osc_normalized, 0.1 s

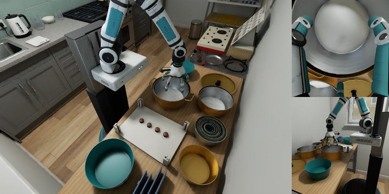R 389 225 156, 0 1 -100, 16 99 1, 158, tips 0 -87 147, 83 -27 146, 51 71 147, -51 70 147, -83 -27 146. Base. Camera 706 -472 835, -43 52 -74, 79 61 -3

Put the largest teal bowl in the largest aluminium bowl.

[0.029, -0.146, 0.002, 0.000, 0.000, 0.000, -1.00, 0.000, 0.000, 0.000, 0.000, 0.000, 0.000, 0.000, 0.000, 0.000, 0.000, 0.000, 0.000, 0.000, 0.000, 0.000, 0.000, 0.000, 0.000]
